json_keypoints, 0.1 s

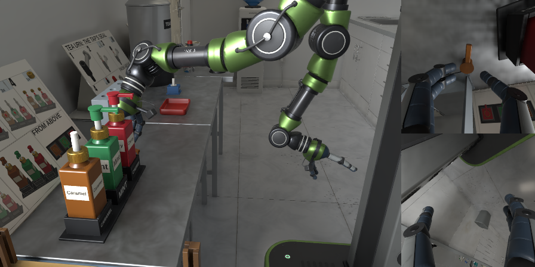R 17 -206 604, -65 -15 -75, 69 -52 -50, 126, tips 0 -75 146, 12 74 147, -12 74 147. L 670 64 827, 22 -9 -97, 38 93 0, 44, tips 0 31 145, 12 -30 146, -12 -30 146. Base. Camera 348 871 1217, 12 -91 -41, -99 -12 -2
{"right": {"points": [94.9, -187.9, 693.6, -33.7, -168.0, 640.7, 67.7, -243.5, 567.5], "thumb": [0.0, -74.9, 145.6], "index": [11.5, 73.7, 146.7], "middle": [-11.5, 73.7, 146.7]}, "left": {"points": [643.6, 74.6, 943.1, 682.5, 93.0, 826.6, 658.4, 34.0, 826.7], "thumb": [0.0, 30.9, 145.3], "index": [11.5, -29.8, 146.3], "middle": [-11.5, -30.0, 146.4]}, "base": [0.0, 0.0, 0.000]}

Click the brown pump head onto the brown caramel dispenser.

{"right": {"points": [95.0, -187.8, 693.4, -33.6, -168.0, 640.4, 67.8, -243.5, 567.3], "index": [11.5, 73.6, 146.8], "middle": [-11.5, 73.6, 146.8]}, "left": {"points": [643.5, 74.9, 918.7, 682.7, 93.2, 802.3, 658.5, 34.2, 802.4], "thumb": [0.0, 31.5, 145.2], "index": [11.5, -30.2, 146.3], "middle": [-11.5, -29.5, 146.4]}}
